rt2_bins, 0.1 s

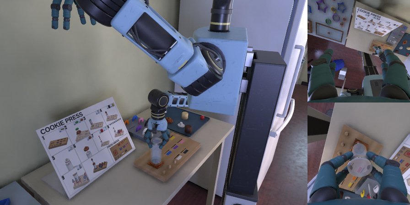R 261 -47 139, -1 0 -100, 99 17 0, 28, tips 19 -20 130, 19 25 131, -19 29 131, -19 -24 131. L 448 196 669, 0 0 -100, 0 -100 0, 112, tips 19 66 131, 19 -66 131, -19 -66 131, -19 66 131. Base. Camera -3 807 745, 29 -86 -41, -94 -33 2

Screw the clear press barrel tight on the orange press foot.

0 128 128 128 128 128 85 225 128 128 128 128 128 128 128 128 128 128 128 128 128 128 128 128 128 128 0 128 128 128 128 128 128 128 128 128 128 128 128 128 128 128
